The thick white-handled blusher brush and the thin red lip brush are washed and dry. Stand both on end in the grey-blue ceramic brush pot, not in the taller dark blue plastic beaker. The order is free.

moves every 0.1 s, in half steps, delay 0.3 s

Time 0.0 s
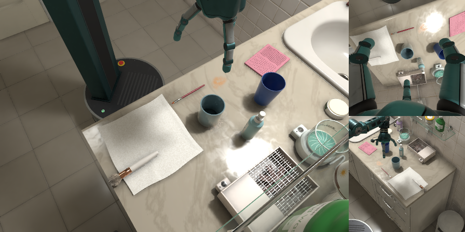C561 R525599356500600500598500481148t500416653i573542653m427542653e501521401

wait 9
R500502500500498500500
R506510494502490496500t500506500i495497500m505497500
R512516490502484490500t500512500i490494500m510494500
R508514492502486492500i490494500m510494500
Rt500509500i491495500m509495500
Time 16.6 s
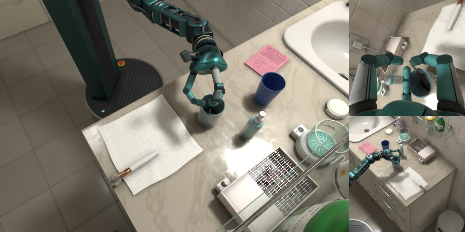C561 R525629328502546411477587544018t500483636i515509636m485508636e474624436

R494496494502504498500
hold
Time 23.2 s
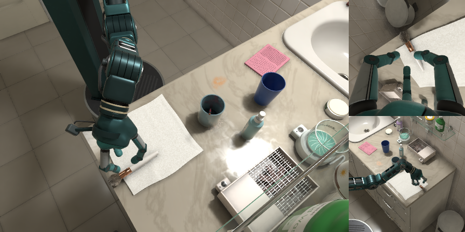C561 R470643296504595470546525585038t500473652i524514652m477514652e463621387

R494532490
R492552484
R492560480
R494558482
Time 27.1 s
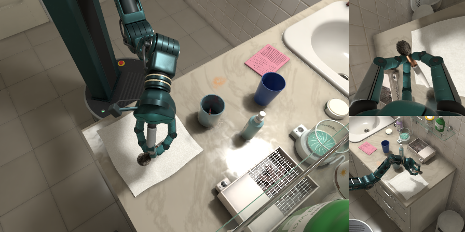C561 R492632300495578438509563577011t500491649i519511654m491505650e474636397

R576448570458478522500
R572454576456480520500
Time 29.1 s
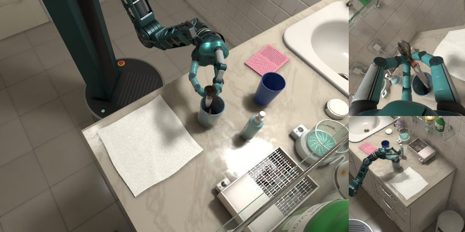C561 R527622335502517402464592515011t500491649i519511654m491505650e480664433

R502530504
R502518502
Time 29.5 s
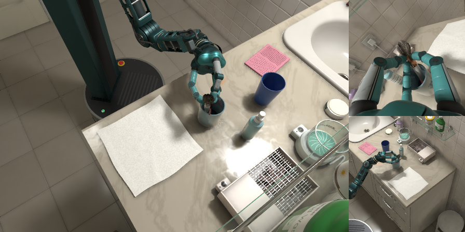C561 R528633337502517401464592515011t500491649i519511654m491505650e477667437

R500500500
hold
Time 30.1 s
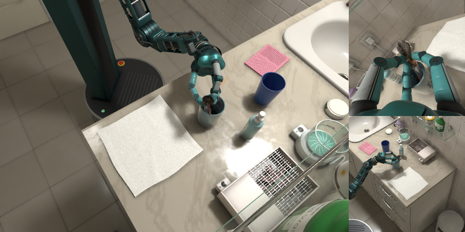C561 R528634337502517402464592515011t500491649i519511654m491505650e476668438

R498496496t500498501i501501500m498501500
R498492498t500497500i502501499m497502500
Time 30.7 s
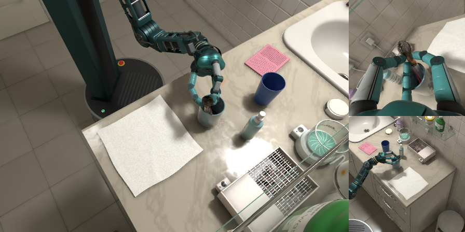C561 R528634336502517402464592515016t500489649i521512654m489506650e476668437

R500494520i498499500m496502501
R500490534
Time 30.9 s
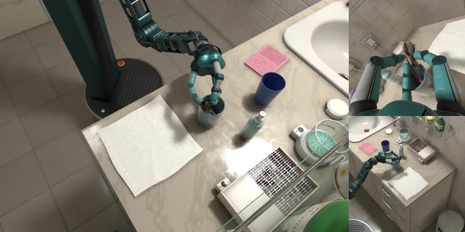C561 R528633336502516401464592514025t500483650i524514653m485509651e476668437

R498480544
R498466554
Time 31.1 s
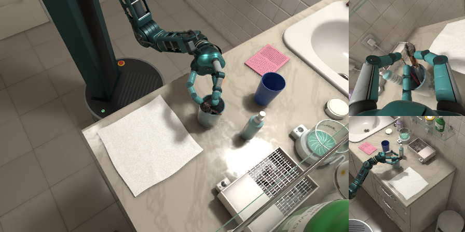C561 R528632337502516401464592514033t500476651i524514653m480512652e476668437

R498456558
R500454552
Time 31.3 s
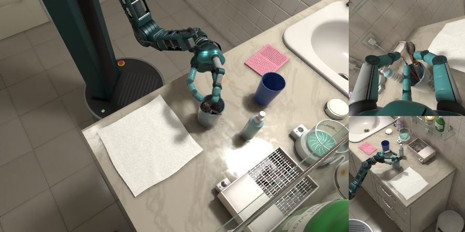C561 R527632340502516401464592514034t500475652i523513653m479512652e476669439

R500458542
R500466530
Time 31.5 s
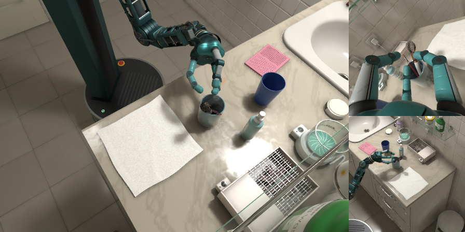C561 R527628345503516401464592514034t500475652i522513653m478513652e476669441

R500474520
R500486510
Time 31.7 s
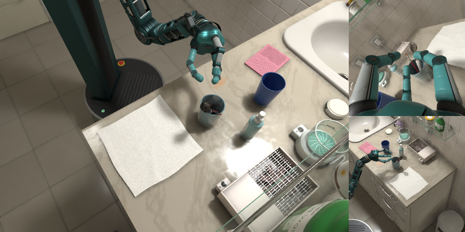C561 R527624351503516401464592514034t500475652i522513653m478513652e477670443

hold
hold
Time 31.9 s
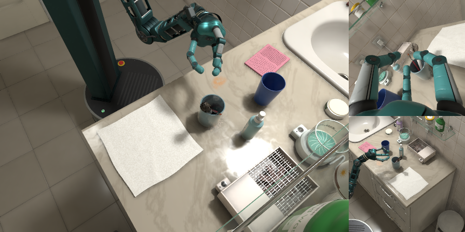C561 R527620355503516401464592514034t500475652i522513653m478513652e478669443

hold
hold
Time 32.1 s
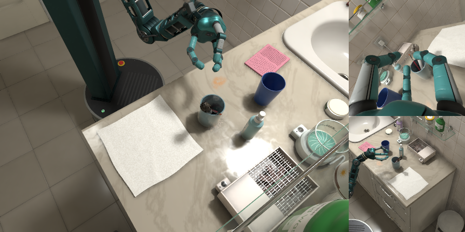C561 R527618356502516401464592514034t500475652i522513653m478513652e479669443

hold
hold
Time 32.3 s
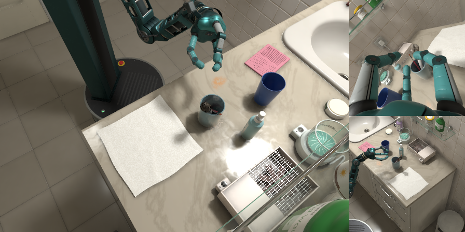C561 R527618356502516401464592514034t500475652i522513653m478513652e479669443

hold
hold
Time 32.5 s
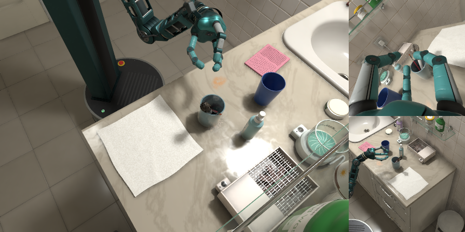C561 R527618356502516401464592514034t500475652i522513653m478513652e479669443

hold
hold
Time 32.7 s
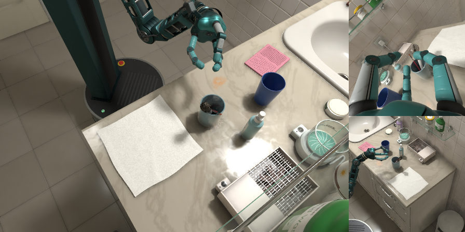C561 R527618356502516401464592514034t500475652i522513653m478513652e479669443

hold
hold
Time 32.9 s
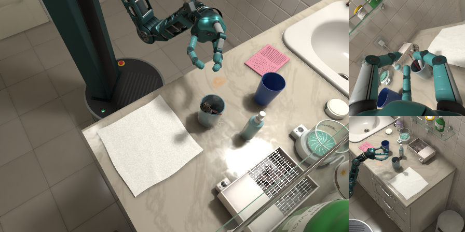C561 R527618356502516401464592514034t500475652i522513653m478513652e479669443

done
